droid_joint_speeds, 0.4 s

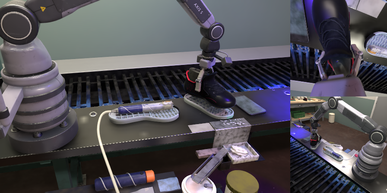R joints -5 65 71 0 44 63, 555 54 111, 1 0 -100, -85 -53 -1, 68. Camera 176 -671 495, 19 86 -48, 98 -21 1

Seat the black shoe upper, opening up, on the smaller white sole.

[0.01, 0.04, -0.02, 0.00, -0.01, 0.01, 0.36]
